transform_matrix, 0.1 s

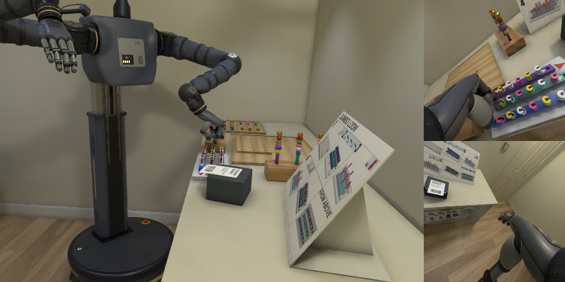R 414 -400 352, 0 0 -100, 98 -18 0, 96, tips 15 -30 113, 21 123 113, 4 124 114, -13 124 110, -29 118 91. L 492 121 73, 1 0 -100, -68 -73 0, 0, tips 21 -44 81, 18 -46 124, 6 -44 75, -10 -40 66, -22 -38 60. Base. Camera 1311 -761 410, -66 70 -26, 72 69 4
right matrix: 0.177 0.984 0.001 0.414 0.984 -0.177 -0.003 -0.400 -0.002 0.002 -1.000 0.352; gripper: 0.096; thumb: 0.015 -0.030 0.113; index: 0.021 0.123 0.113; middle: 0.004 0.124 0.114; ring: -0.013 0.124 0.110; little: -0.029 0.118 0.091
left matrix: 0.733 -0.680 0.008 0.492 -0.680 -0.733 -0.005 0.121 0.009 -0.002 -1.000 0.073; gripper: 0.000; thumb: 0.021 -0.044 0.081; index: 0.018 -0.046 0.124; middle: 0.006 -0.044 0.075; ring: -0.010 -0.040 0.066; little: -0.022 -0.038 0.060
base: 0.000 0.000 0.000

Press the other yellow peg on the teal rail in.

right matrix: 0.177 0.984 0.000 0.415 0.984 -0.177 -0.003 -0.400 -0.003 0.001 -1.000 0.352; thumb: 0.015 -0.030 0.112; middle: 0.004 0.123 0.114; ring: -0.013 0.124 0.111; little: -0.029 0.120 0.090
left matrix: 0.732 -0.681 0.001 0.490 -0.681 -0.732 -0.003 0.121 0.003 0.002 -1.000 0.060; thumb: 0.021 -0.045 0.081; index: 0.017 -0.049 0.125
